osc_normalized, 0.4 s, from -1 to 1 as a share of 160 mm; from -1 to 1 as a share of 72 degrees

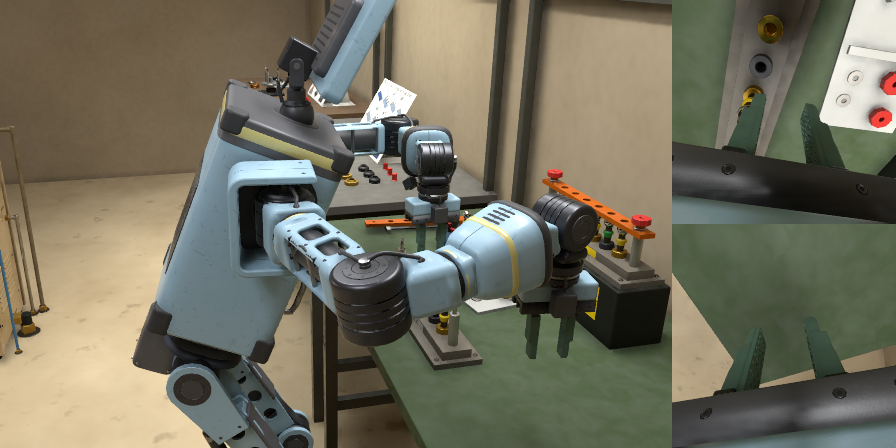R 436 -486 180, 0 1 -100, 100 -6 0, 38. L 388 17 136, 1 0 -100, 98 18 1, 35. Base. Camera -1 -1346 731, 12 93 -36, 99 -13 0

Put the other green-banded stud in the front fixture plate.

[0.000, 0.000, 0.000, 0.000, 0.000, 0.000, 0.31, 0.324, 0.461, -0.006, -0.005, 0.000, 0.095, 0.37, 0.000, 0.000, 0.000]
